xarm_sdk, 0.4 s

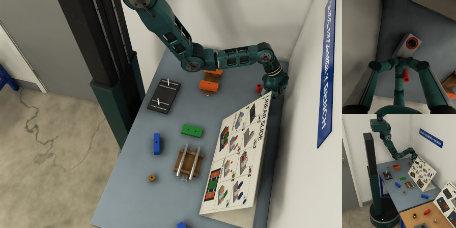R 534 152 65, 0 1 -100, -99 12 0, 3, tips 0 -10 153, 9 5 152, -8 5 152. Base. Camera 490 -681 1128, -25 48 -84, 92 38 -6
arm.set_servo_cartesian([533.8, 151.9, 64.8, 179.9, 0.3, -97.0])
arm.set_gripper_position(17)
arm.move_thumb(0.0, -9.8, 152.7)
arm.move_index(8.8, 5.1, 152.0)
arm.move_middle(-8.2, 4.7, 152.3)
base.move(0.0, 0.0, 0.0)

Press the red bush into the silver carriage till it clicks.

arm.set_servo_cartesian([532.5, 153.0, 73.1, 179.8, 0.3, -96.6])
arm.set_gripper_position(95)
arm.move_thumb(0.0, -18.3, 152.2)
arm.move_index(17.0, 9.9, 152.7)
arm.move_middle(-17.7, 10.2, 152.8)
base.move(-0.1, 0.0, 0.0)
